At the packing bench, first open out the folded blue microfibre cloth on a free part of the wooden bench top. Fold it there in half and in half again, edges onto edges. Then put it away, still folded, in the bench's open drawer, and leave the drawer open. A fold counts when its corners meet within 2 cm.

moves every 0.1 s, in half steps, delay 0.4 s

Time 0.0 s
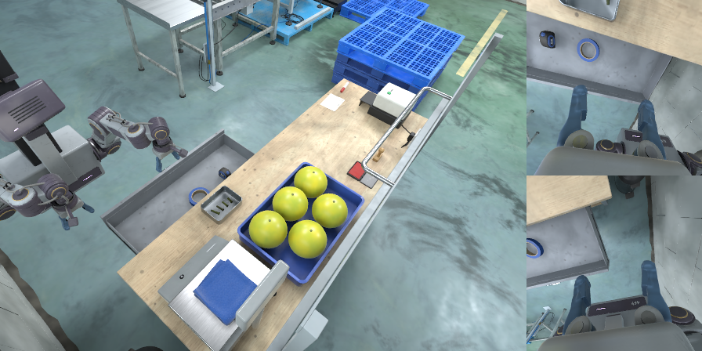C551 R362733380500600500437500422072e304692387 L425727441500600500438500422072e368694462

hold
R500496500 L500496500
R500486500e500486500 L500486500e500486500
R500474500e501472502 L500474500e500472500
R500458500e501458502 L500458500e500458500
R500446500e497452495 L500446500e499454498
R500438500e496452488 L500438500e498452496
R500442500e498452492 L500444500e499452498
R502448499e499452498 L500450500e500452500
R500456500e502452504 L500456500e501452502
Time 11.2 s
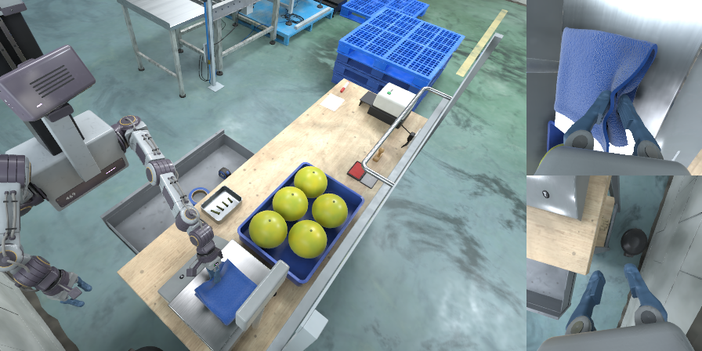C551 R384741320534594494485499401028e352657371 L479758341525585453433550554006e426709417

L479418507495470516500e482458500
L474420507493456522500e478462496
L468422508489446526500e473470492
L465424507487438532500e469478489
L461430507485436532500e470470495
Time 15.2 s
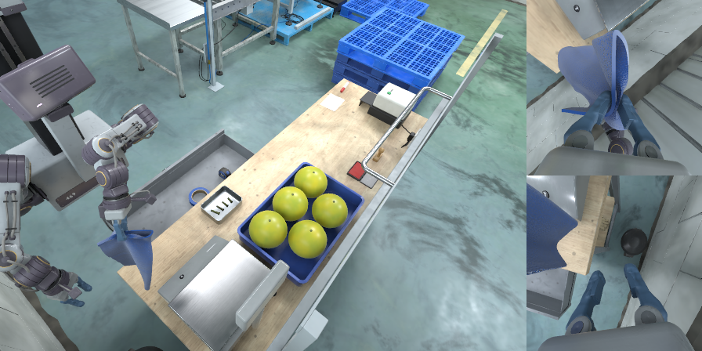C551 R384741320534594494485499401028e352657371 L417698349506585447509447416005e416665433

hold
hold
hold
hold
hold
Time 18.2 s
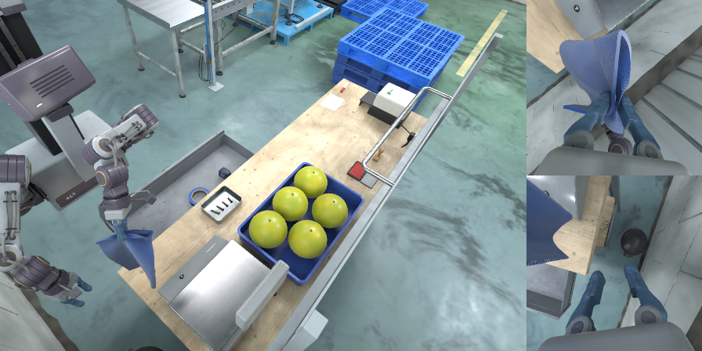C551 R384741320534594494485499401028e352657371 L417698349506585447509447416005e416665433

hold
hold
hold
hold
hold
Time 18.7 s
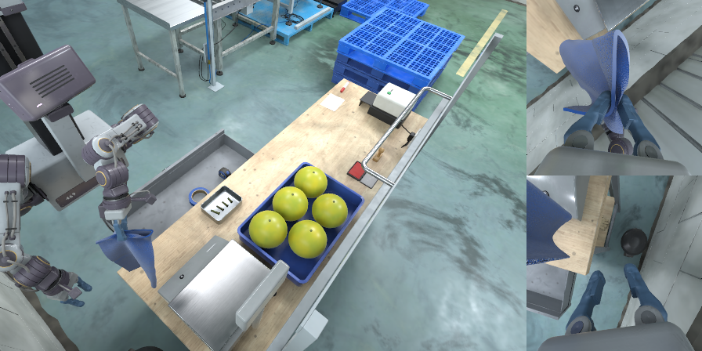C551 R384741320534594494485499401028e352657371 L417698349506585447509447416005e416665433

hold
hold
hold
hold
hold
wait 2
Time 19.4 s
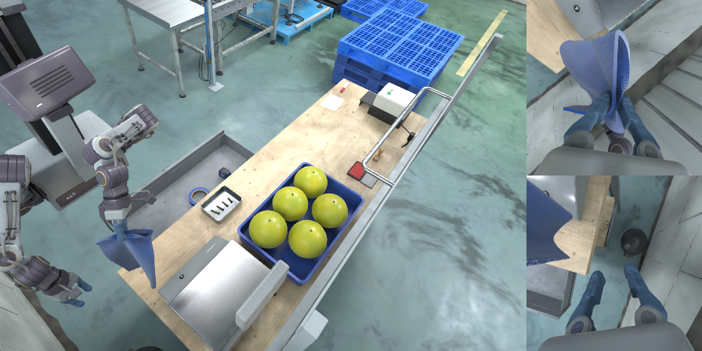C551 R384741320534594494485499401028e352657371 L417698349506585447509447416005e416665433

hold
hold
hold
hold
hold
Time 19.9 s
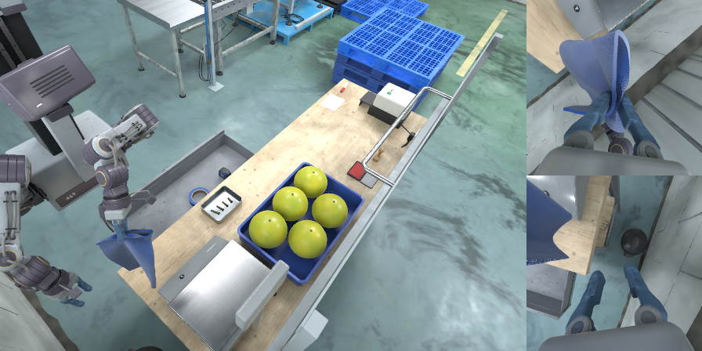C551 R384741320534594494485499401028e352657371 L417698349506585447509447416005e416665433

hold
hold
hold
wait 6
B500502500
B500506500
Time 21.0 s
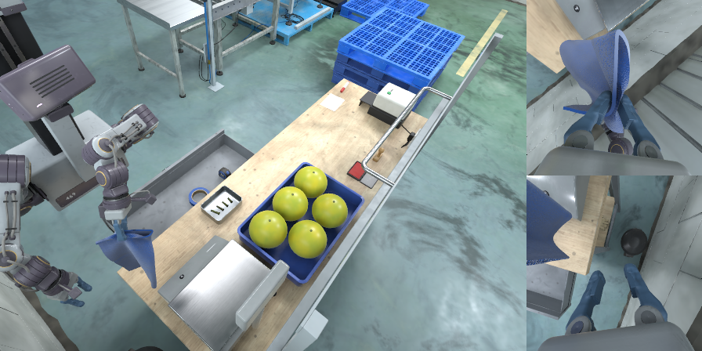C551 R384741320534594494485499401028e352657371 L417698349506585447509447416005e416665433

R501500502 B500511500
B500516500
B500521500
B500526500
B500531500
B500535500
B500539500
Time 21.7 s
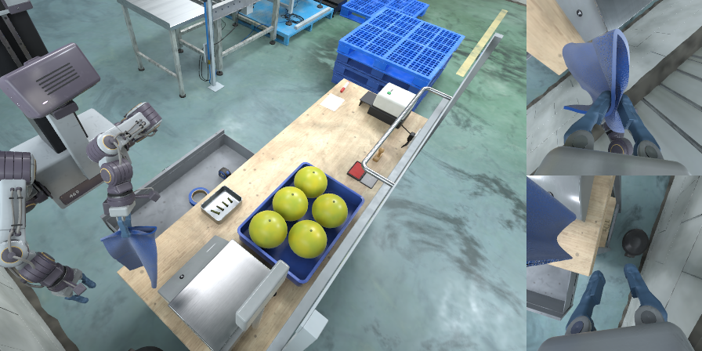C551 R387741323534594494485499401028e355656374 L420698352506585447509447416005e419665436

B500543500
B500547500
B500551501
B500555501
B500558500
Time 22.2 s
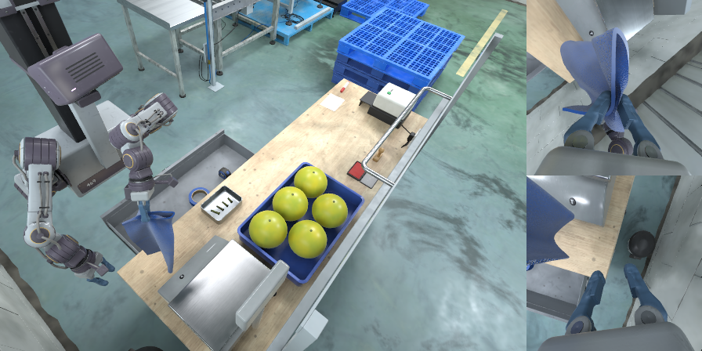C551 R398741337534594494485499401028e366656388 L431698366506585447509447416005e430665450

B500561500
B500563500
B500566500
B500568500
B500570500
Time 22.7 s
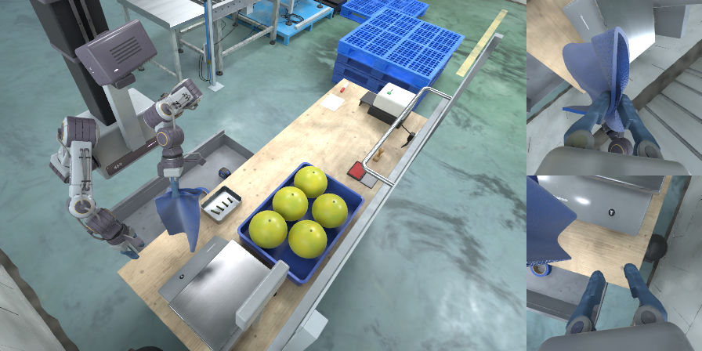C551 R417741360534594494485499401028e384656411 L449698388506585447509447416005e448665473

B500571500
B501572500
B501573501
B500573501
B500573500
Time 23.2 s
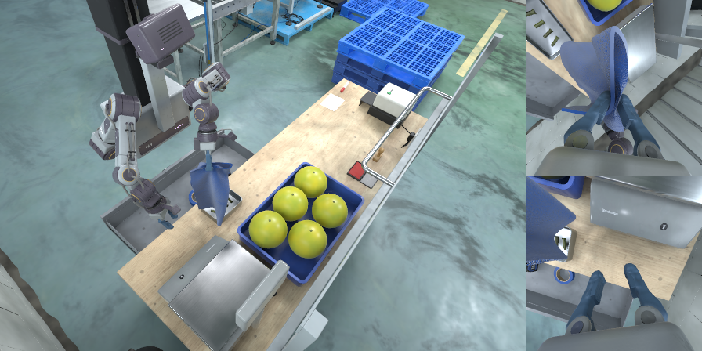C551 R437741386534594494485499401028e407656440 L470698414506585447509447416005e471665501

B500573500
B500573500
B500572500
B500571500
B500569500
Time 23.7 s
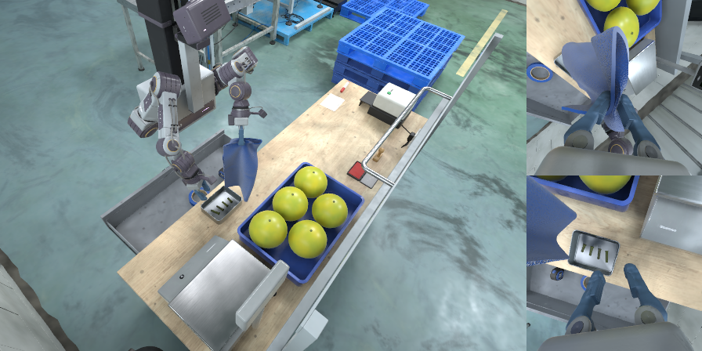C551 R465741420534594494485499401028e433656471 L498698449506585447509447416005e497665533

B500567501
B500565501
B501562500
B501559500
B500556500
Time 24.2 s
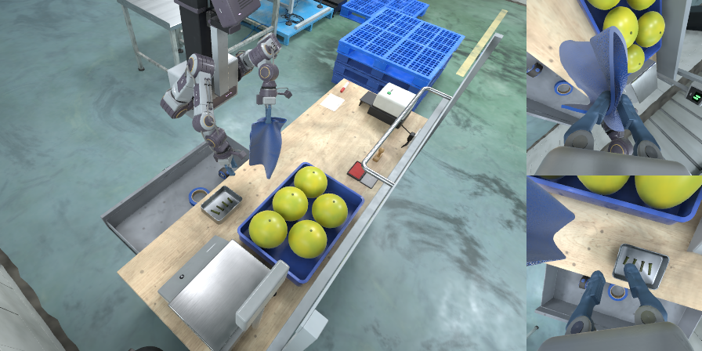C551 R490741451534594494485499401028e457656502 L523698480506585447509447416005e521665564

B500553500
B500550500
B500546500
B500541500
B500537500
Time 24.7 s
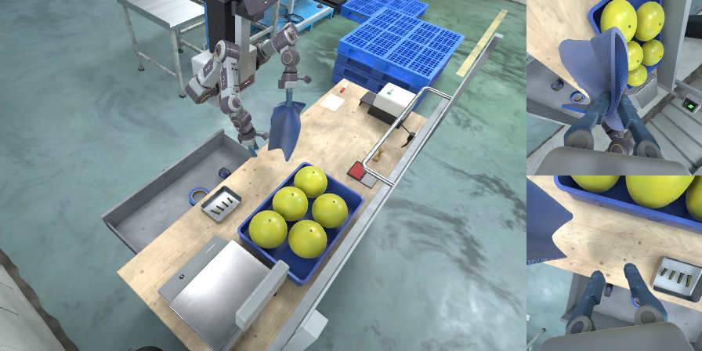C551 R512741477534594494485499401028e479656528 L544698506506585447509447416005e543665590

B500533500
B500528500
B501523500
B501519500
B500514500
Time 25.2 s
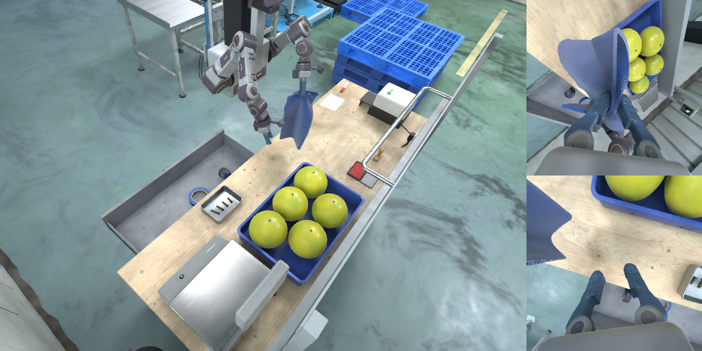C551 R527741497534594494485499401028e494656547 L560698525506585447509447416005e558665610

B500509500
hold
hold
hold
hold
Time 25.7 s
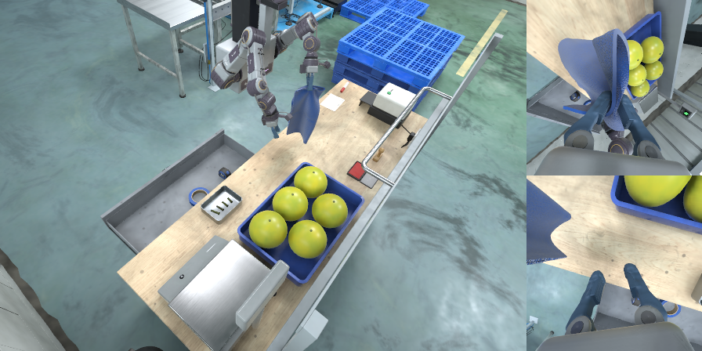C551 R535741506534594494485499401028e502656557 L568698535506585447509447416005e566665619

hold
hold
hold
hold
hold
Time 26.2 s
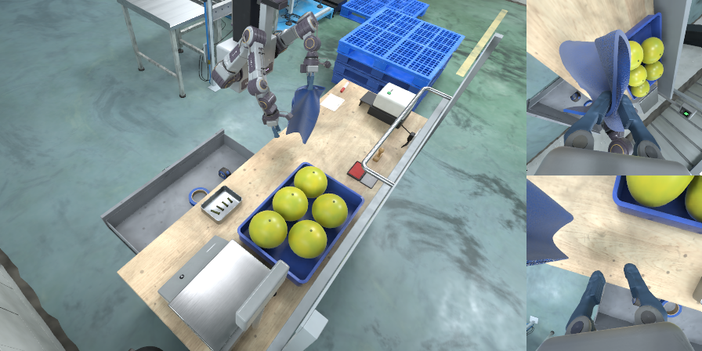C551 R535741507534594494485499401028e503656557 L568698535506585447509447416005e566665619

hold
hold
hold
hold
hold
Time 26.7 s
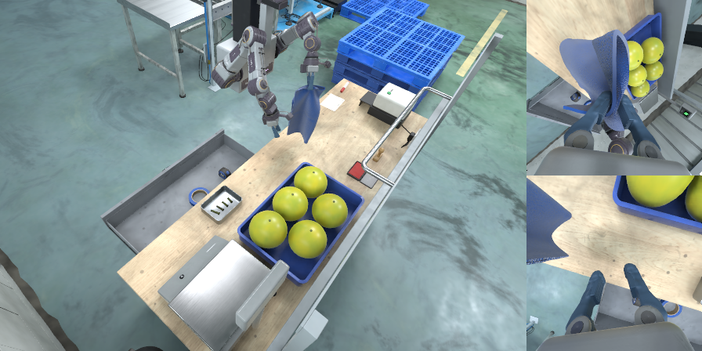C551 R535741507534594494485499401028e503656557 L568698535506585447509447416005e566665620

L460524471497494499500
L425546446493490499500
L414562443493490499500
L436564463493492499500
L473560496494498501500
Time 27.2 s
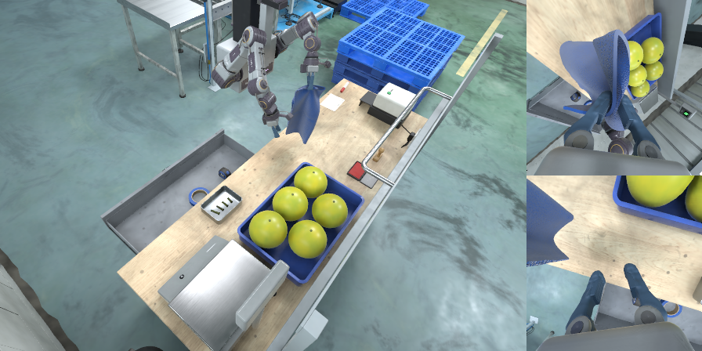C551 R535741507534594494485499401028e503656557 L568698535506585447509447416005e566665620

L505558527496504502500
L537556558498508501500
L555554580500512500500
L565556590503516501500
L568560593503520501500
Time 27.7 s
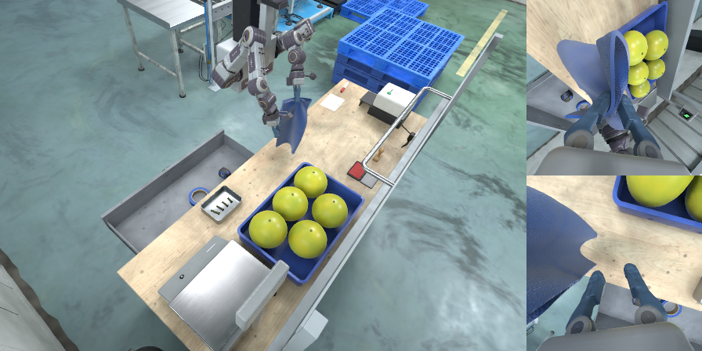C551 R535741506534594494485499401028e503656557 L554711527510582444514443419005e563669612

L568570589503524501500e588554592
L564576584501528502500
L562586581501536502500
L561592579502542499500
L561596579502544499500
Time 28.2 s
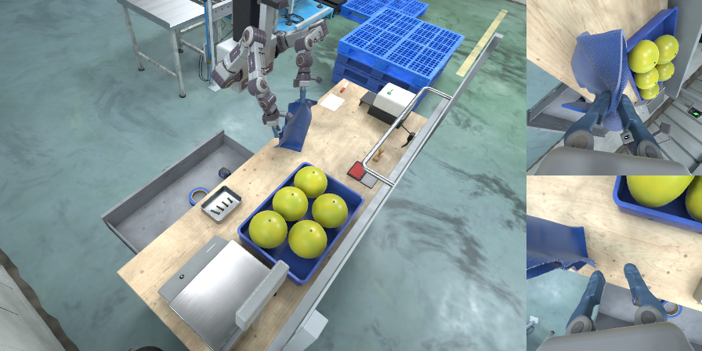C551 R535741507534594494485499401028e503656557 L566724543504582442506442419005e585675628

L559596580500544500500
L559600580500544500500
L559606580500544500500
L560610577500544500500e508556546
L560610577500542500500
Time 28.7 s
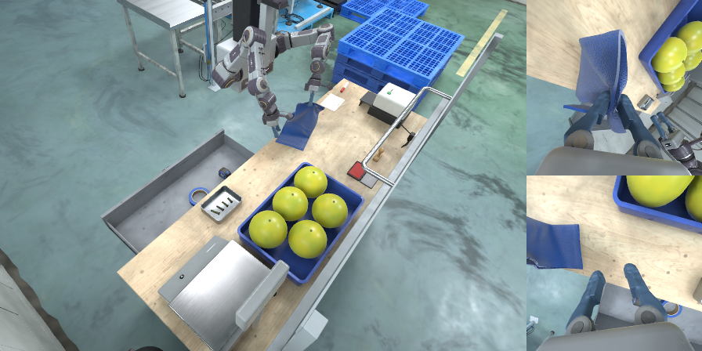C551 R535741507534594494485499401028e503656557 L580743562488582444483443420005e599690649

L555602571500536500500
L549592565499526498500
L541576553501514497500
L535562545501506497500
L529548535
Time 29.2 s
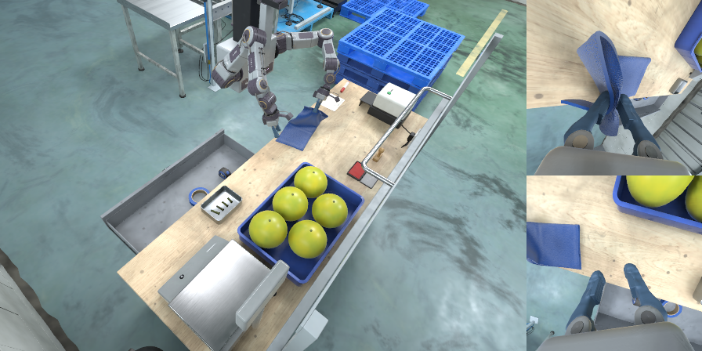C551 R535741507534594494485499401028e503656557 L594767580469582451457442430005e602703662

L523538527
L514522518
L506510508
hold
hold
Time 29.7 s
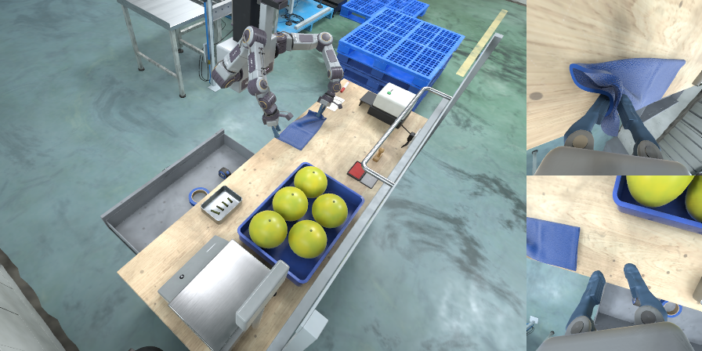C551 R535741507534594494485499401028e503656557 L603784592464582455449442436005e602709665

hold
hold
hold
hold
R508514520500498504500e497500508 L501498502500500500510
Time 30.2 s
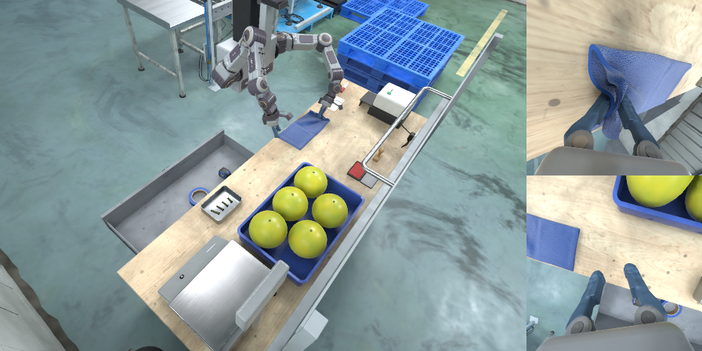C551 R535741507534594494485499401028e503656557 L605787594464582456449443436005e602710665

R516530539499494507500e497498513 L504494503500500500521
R521540554498492510500e497496515 L506492508
R522540556498492510500e497496511 L508488512
R522538556498492510500e497496508 L515484519
R520538557499490512500e499500503 L521478527
R521540559499490512500e502502499 L525472532
R523540558498492510500e505504493 L525472530500502500500
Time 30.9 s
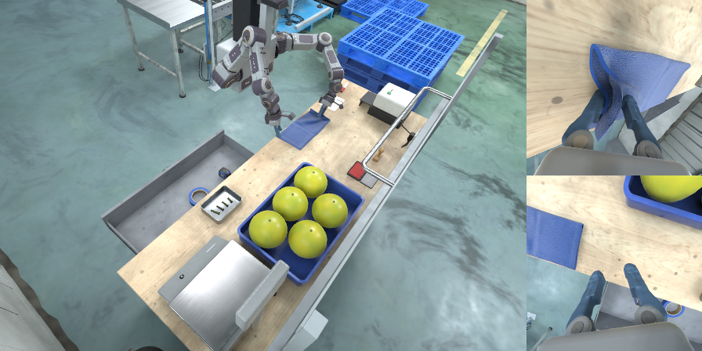C551 R538746513530595495489498401028e502656559 L605786595464582455449443436025e602710666

R522540556498492510500e508506489 L515474519501504497500
R522538556498492510500e511510487 L504478512503510492500
R522538556498490510500e515514485 L491482509508518485500
R522538556498490510500e519516484 L486484512511526478500
R522540556498492510500e522520482 L478486514514536470500
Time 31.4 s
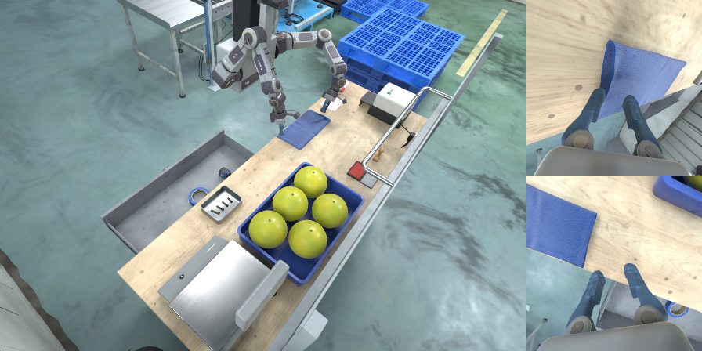C551 R543755526522597496496496400028e503656559 L610781601464582455448443436026e601707670

R522540556499492512500e526524480 L472486515517546464500
R520540557499492512500e528530481 L464488514522554455500
R520538557500492509500e533532490 L459490512524560450500
R522540556500492509500e536534495 L454492510527568443500
R520538553498492510500e536536495 L450492508527568443500
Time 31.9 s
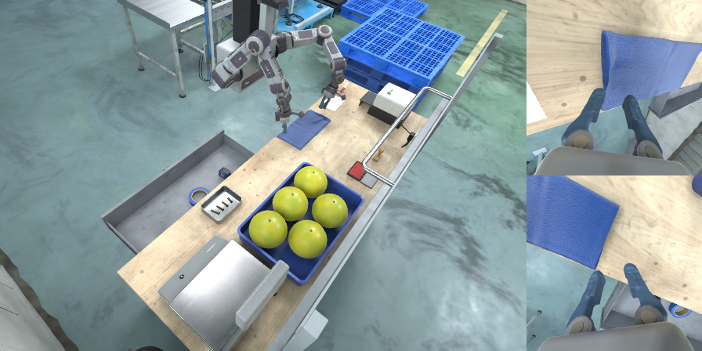C551 R548765539514599496503495400028e506659556 L607777604471590468429457444026e601702670

R514526536e524528494 L466494504518548461500
L483498502509524482500
R503502505
R501500502
hold
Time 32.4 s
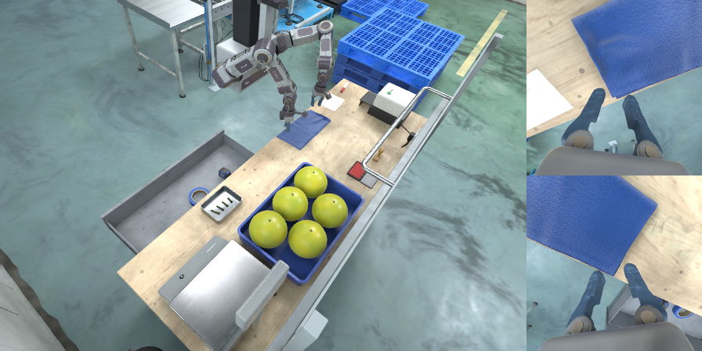C551 R553774552506600496510495401028e514667553 L598774606501600494401500483026e600691660

R498504501 L499504498500500500500
R494528501499502498500e511520483 L497528499499502498500
R488554502498504496500e522536477 L497554499497504495500
R486566503497504495500e527546479 L496566500
R488560504e525544483 L497560499496502497500
R495548503496502497500e519540481 L498548501496502497500
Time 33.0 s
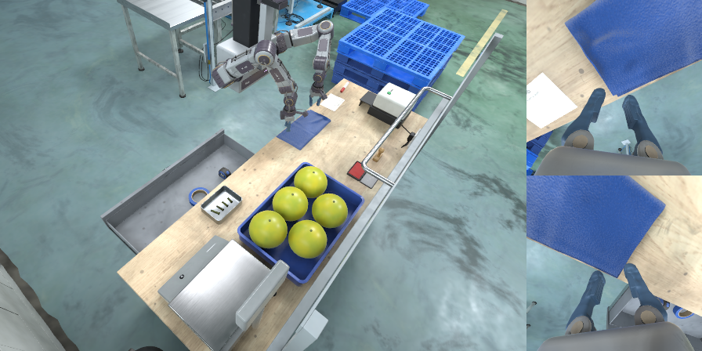C551 R554774553506600495510495401028e515669553 L597774606505600495401505490026e599690656

R498536501e514534484 L500538500
R498522501 L500522500
hold
R500504500500500500497
R500504500500500500490 L500502500500500500490
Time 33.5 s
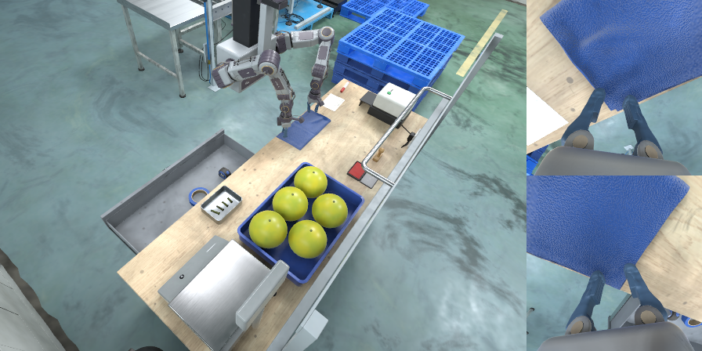C551 R551787554508599494508493401028e521678548 L596787606508600494401507492026e601696653

L500502500500500500490
L499502498500500500490
R500502500500500500497 L500502500500500500490
L500502500
hold
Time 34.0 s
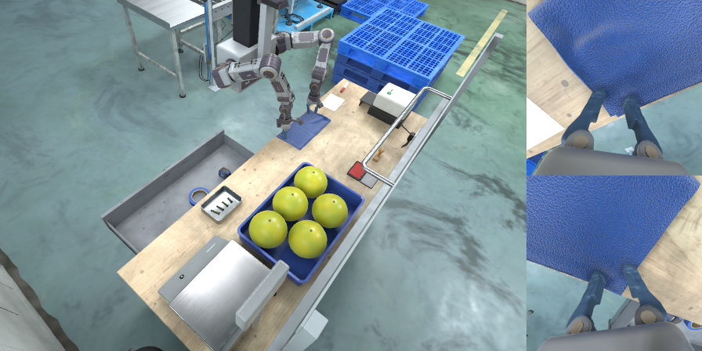C551 R551789554508599493507493401023e522680547 L596789606508599493401507492026e601698653

R499502498500500500492 L500502500500500500492
R500502500500500500492 L500502500
R501502502500500500494 L499502498500500500495
R504500503 L496500497
R505500504 L495500496
